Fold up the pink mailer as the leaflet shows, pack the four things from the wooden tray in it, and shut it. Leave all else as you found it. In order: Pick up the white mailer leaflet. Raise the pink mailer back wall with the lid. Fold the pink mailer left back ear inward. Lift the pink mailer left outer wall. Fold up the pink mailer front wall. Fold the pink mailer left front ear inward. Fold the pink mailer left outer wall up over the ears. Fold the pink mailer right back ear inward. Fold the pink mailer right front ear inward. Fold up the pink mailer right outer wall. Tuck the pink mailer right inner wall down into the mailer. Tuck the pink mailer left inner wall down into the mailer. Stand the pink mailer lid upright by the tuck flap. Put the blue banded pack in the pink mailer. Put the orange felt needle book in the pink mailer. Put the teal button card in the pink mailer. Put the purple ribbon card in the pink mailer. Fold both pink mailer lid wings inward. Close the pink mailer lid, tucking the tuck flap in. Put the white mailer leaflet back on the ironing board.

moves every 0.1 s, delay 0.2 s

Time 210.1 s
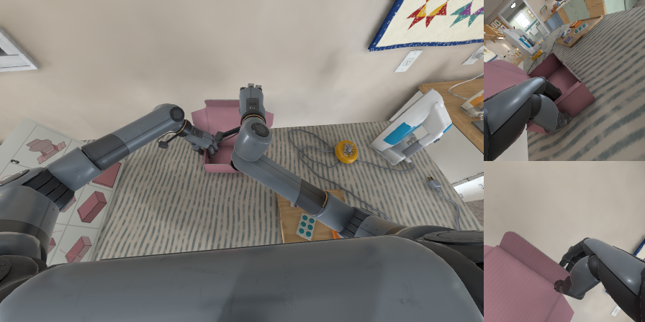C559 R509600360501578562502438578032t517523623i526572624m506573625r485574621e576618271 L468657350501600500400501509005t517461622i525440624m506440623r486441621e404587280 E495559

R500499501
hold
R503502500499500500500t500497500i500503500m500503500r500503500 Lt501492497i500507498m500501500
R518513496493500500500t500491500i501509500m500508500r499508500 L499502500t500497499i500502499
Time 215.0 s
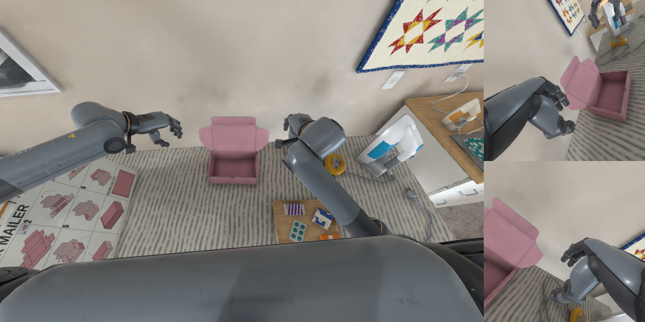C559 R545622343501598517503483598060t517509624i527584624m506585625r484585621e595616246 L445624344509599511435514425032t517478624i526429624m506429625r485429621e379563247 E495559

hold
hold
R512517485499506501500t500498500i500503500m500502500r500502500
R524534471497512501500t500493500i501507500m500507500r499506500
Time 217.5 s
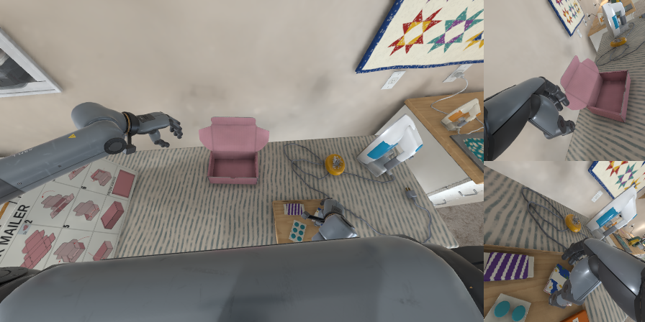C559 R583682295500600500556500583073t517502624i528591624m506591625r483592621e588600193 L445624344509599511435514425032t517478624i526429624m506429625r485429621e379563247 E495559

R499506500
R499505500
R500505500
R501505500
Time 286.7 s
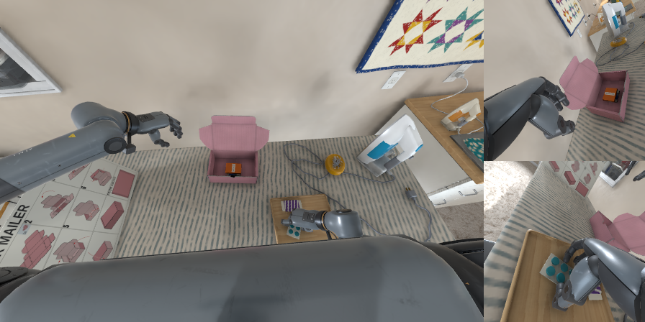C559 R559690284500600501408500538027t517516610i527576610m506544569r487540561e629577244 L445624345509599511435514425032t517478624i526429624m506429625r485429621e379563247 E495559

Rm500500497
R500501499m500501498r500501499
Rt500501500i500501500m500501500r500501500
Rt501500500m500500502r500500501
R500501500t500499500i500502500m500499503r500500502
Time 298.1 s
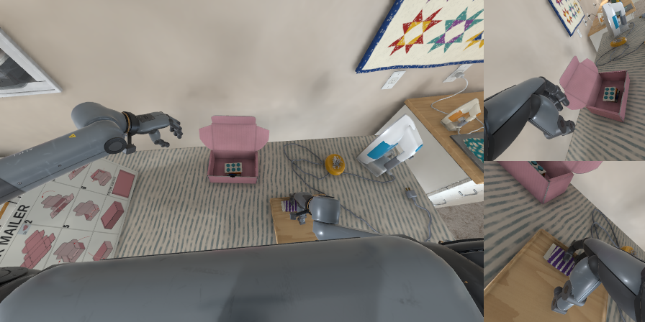C559 R561685297501596472496528596036t517511613i527582614m506544575r487540567e626585242 L445624345509599511435514425032t517478624i526429624m506429625r485429621e379563247 E495559

R500500494
R501500493
R501500493
R500500492
R500500492
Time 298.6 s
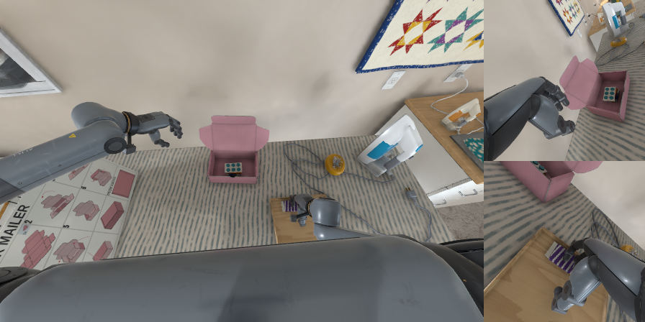C559 R561685294501596472496528596036t517511613i527582614m506544575r487540567e626585241 L445624345509599511435514425032t517478624i526429624m506429625r485429621e379563247 E495559

hold
R500498499
R500488500
R500480500
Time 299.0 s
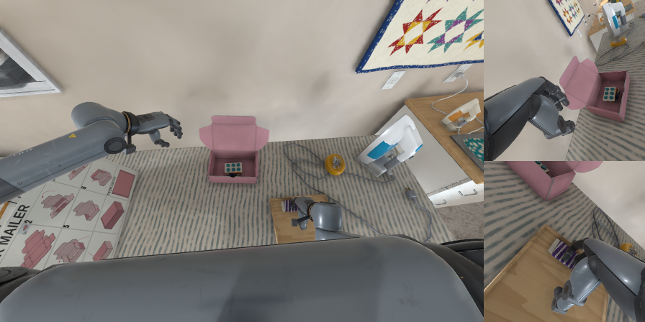C559 R561685292501596472496528596036t517511613i527582614m506544575r487540567e626584239 L445624345509599511435514425032t517478624i526429624m506429625r485429621e379563247 E495559

R500485500
hold
hold
hold
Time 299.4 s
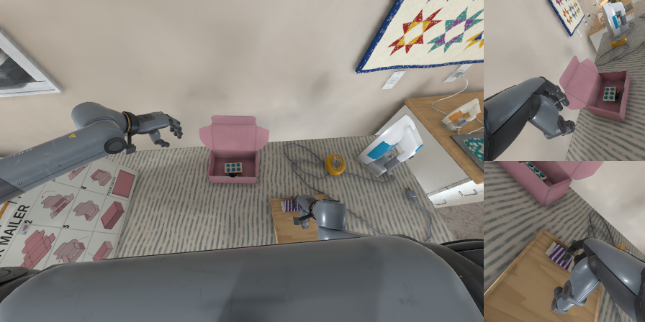C559 R561679292501596472496528596036t517510613i527582614m506544575r487540567e628580240 L445624345509599511435514425032t517478624i526429624m506429625r485429621e379563247 E495559

R499504508507499500500
R497507517515499500500
R496509519518499500500
R497509517518500500500e490517485
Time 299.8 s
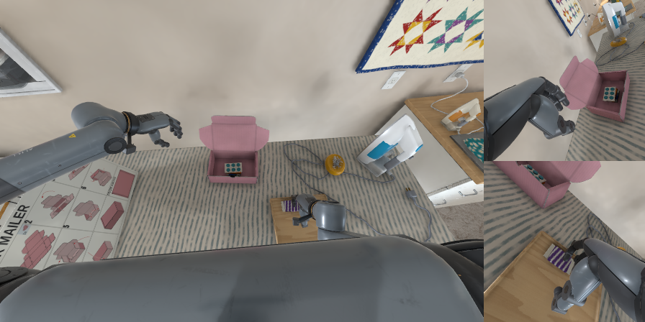C560 R561681296501599483495517598036t517510613i527582614m506544575r487540567e626583237 L445624344509599511435514425032t517478624i526429624m506429625r485429621e379563246 E495559

R498506509511500501500e494510491
R499502503
R500500501501500500500
hold
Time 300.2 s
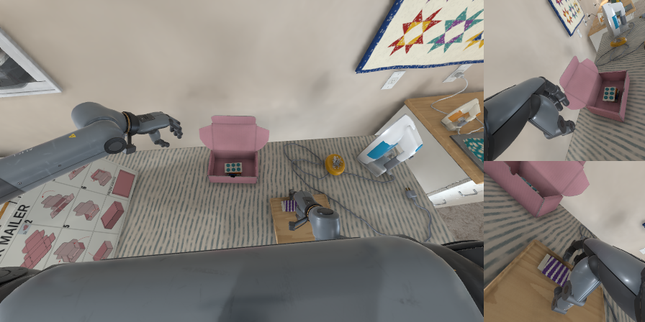C559 R560683301500600499495501600036t517510613i527582614m506544575r487540567e624588233 L445624345509599511435514425032t517478624i526429624m506429625r485429621e379563247 E495559

hold
R502498497493500500500
R503497494487500499500
R503497494485500499500
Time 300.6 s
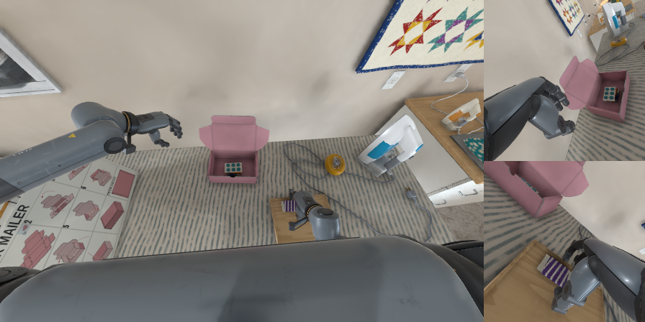C559 R560683301500600496495504600036t517510613i527582614m506544575r487540567e624587234 L445624345509599511435514425032t517478624i526429624m506429625r485429621e379563247 E495559

R502498493485500499500
R502502495488500499500
R501507496492500500500
R501506498
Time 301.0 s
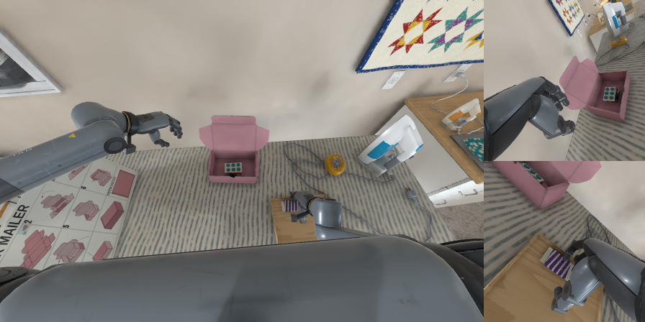C560 R561683297502597475495525597036t517510613i527582614m506544575r487540567e626584241 L445624344509599511435514425032t517478624i526429624m506429625r485429621e379563246 E495559

hold
hold
hold
hold
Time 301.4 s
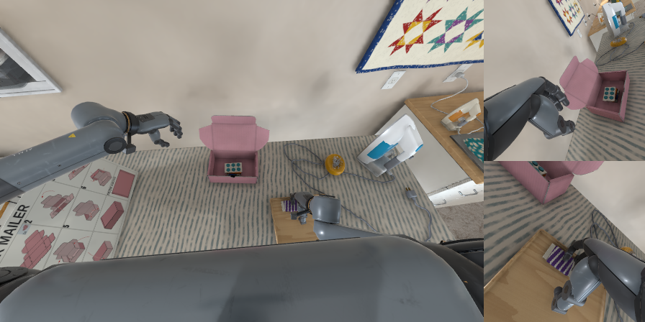C559 R561684297502596472495528596036t517510613i527582614m506544575r487540567e626585242 L445624345509599511435514425032t517478624i526429624m506429625r485429621e379563247 E495559

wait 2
R500501499
hold
R500501499
R500501500
R500502500
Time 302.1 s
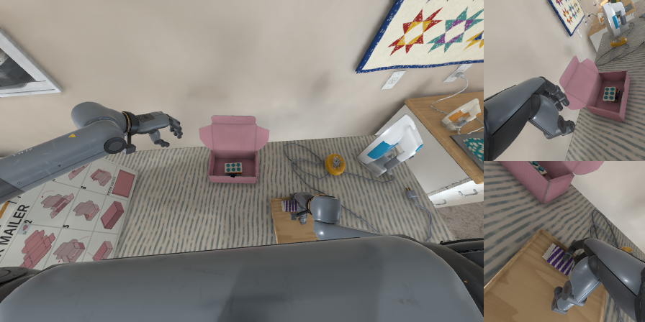C559 R561684297502596472495528596036t517510613i527582614m506544575r487540567e626585242 L445624345509599511435514425032t517478624i526429624m506429625r485429621e379563247 E495559

hold
R500501499
R500501499
hold
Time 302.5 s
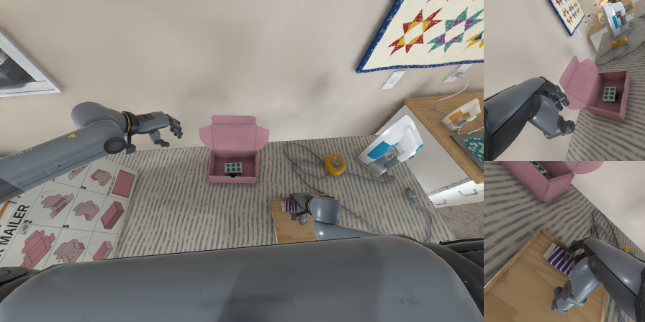C559 R561685296502596472495528596036t517510613i527582614m506544575r487540567e626585242 L445624345509599511435514425032t517478624i526429624m506429625r485429621e379563247 E495559

hold
R500501500
R500502500
R500502499
R500501497
R501500495i500501501
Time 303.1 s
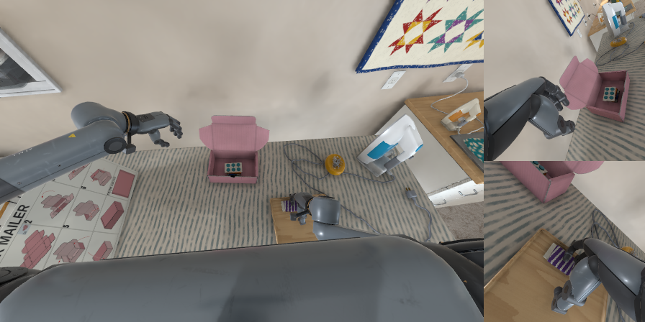C559 R561685297502596473495527596035t517510613i527581614m506544575r487540567e625585242 L445624345509599511435514425032t517478624i526429624m506429625r485429621e379563247 E495559

R501500494i500501501
R501501494
R501501493
R501500493
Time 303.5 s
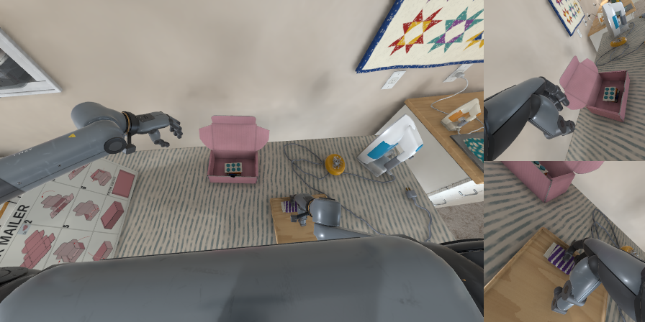C559 R561685295501596473495527596036t517510613i527582614m506544575r487540567e626585240 L445624345509599511435514425032t517478624i526429624m506429625r485429621e379563247 E495559

R500500493
R500500495
hold
hold
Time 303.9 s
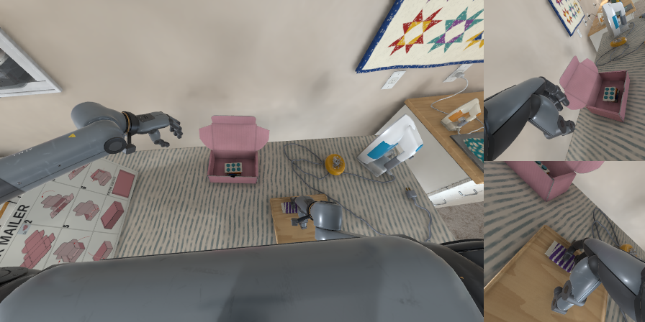C559 R561685292501596473495527596036t517510613i527582615m506544575r487540567e626584239 L445624345509599511435514425032t517478624i526429624m506429625r485429621e379563247 E495559

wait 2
R501501498
R501502497
R501501495
R500501494
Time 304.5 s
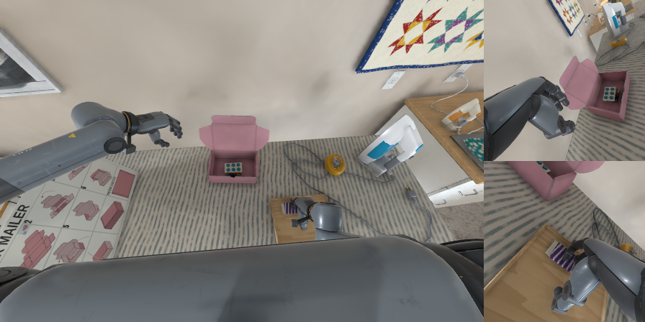C559 R562685291501596473495527596036t517510613i527582614m506544575r487540567e626584239 L445624345509599511435514425032t517478624i526429624m506429625r485429621e379563247 E495559

R500500494
R501500495
hold
Ri500500499
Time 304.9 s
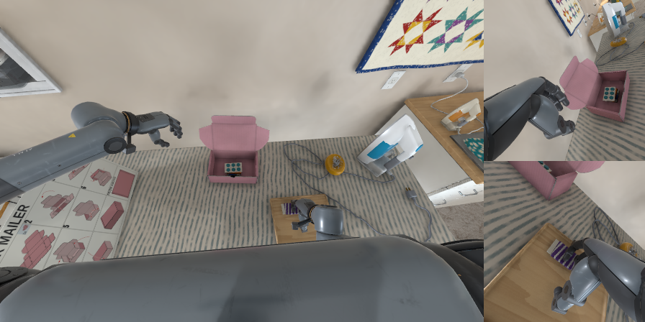C559 R562685289501596473495527596036t517510613i527582615m506544575r487540567e626583237 L445624345509599511435514425032t517478624i526429624m506429625r485429621e379563247 E495559

hold
R500500500
hold
Ri500500501
R500497501501500500500t500501499i500499500
R499492504502500500500
R498492509506500500500
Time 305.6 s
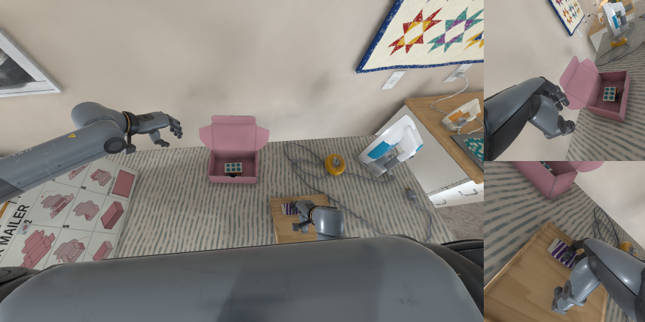C559 R562685289502596473495527596036t517511613i527582614m506544575r487540567e627583237 L445624345509599511435514425032t517478624i526429624m506429625r485429621e379563247 E495559

R496498517512500500500
R495503521515500501500
R495505522516500501500
R497504517513500501500
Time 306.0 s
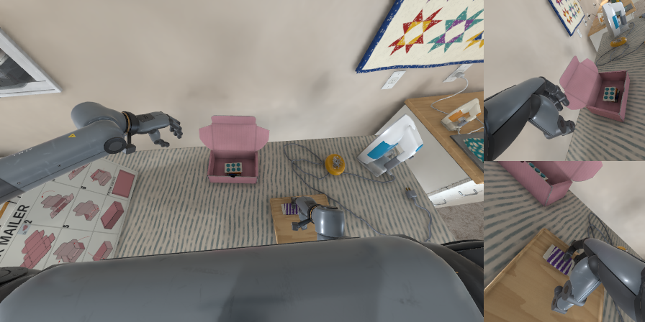C559 R561683295501599485495515599035t517511612i527581614m506544575r487540567e625586234 L445624345509599511435514425032t517478624i526429624m506429625r485429621e379563247 E495559

hold
hold
hold
R500505501t500499501i500501501
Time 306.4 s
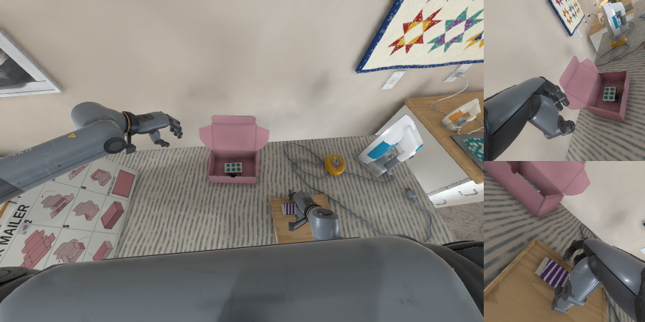C559 R559684301500600499495501600035t517511612i527581614m506544575r487540567e622589231 L445624345509599511435514425032t517478624i526429624m506429625r485429621e379563247 E495559

R500509502
R500510501501499500500t500499501
R499510500
R500506500500500500500
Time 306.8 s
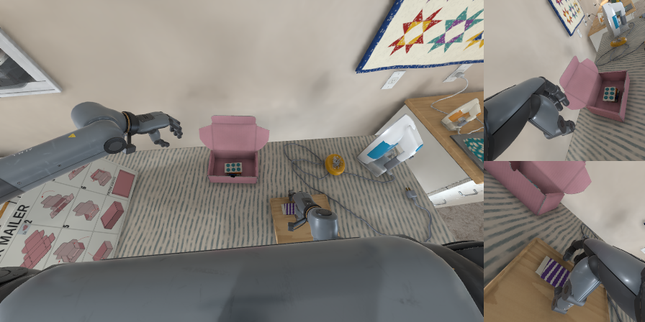C559 R559687302500600500495500600036t517511613i527582615m506544575r487540567e621592231 L445624345509599511435514425032t517478624i526429624m506429625r485429621e379563247 E495559

R500502500
hold
hold
hold
hold
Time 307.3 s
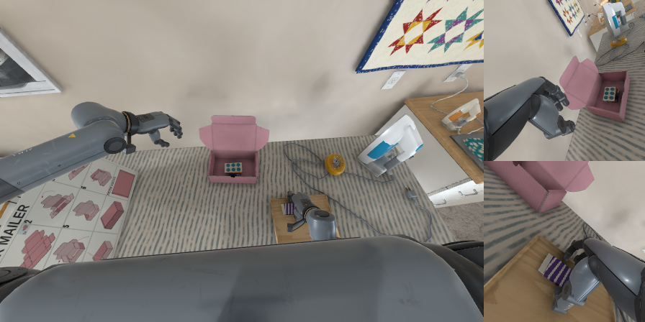C559 R559689302500600500494500600036t517510613i527583615m506544575r487540567e620593231 L445624345509599511435514425032t517478624i526429624m506429625r485429621e379563247 E495559

R500501500
hold
R500501500
R500502500
Rt500503496i500497496
Rt500503500i500498500
Rt500505499i499495499m500500497r500500498
Rt500505499i499495499r500500497
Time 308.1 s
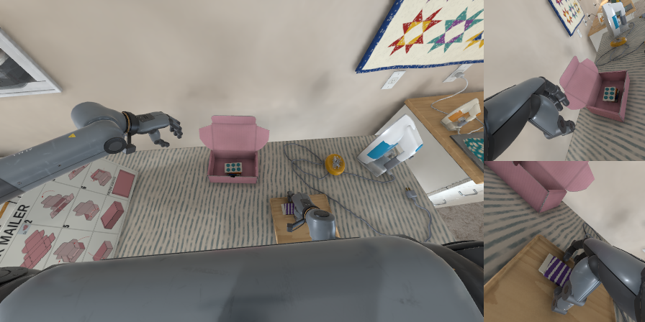C559 R559690302500600500494500600034t517512611i527580612m506544575r487540567e620593231 L445624345509599511435514425032t517478624i526429624m506429625r485429621e379563247 E495559

Rm500500497r500500497
R500501500m500500497r500500497
Rm500500497r500500497
R500501500m500500497r500500497
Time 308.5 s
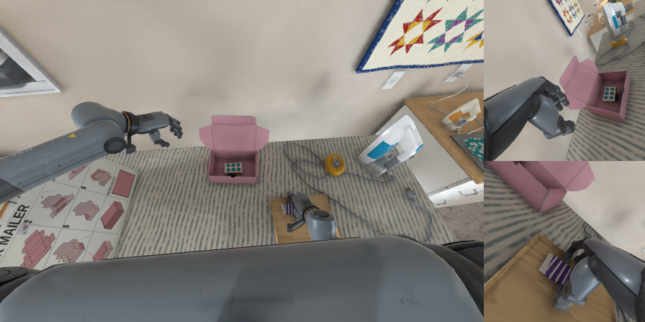C559 R559690302500600500494500600028t517515610i527577612m506544571r487540563e620593231 L445624345509599511435514425032t517478624i526429624m506429625r485429621e379563247 E495559

Rm500500497r500500497
R500501499m500500497r500501498
R500502499
Rm500501498r500501499
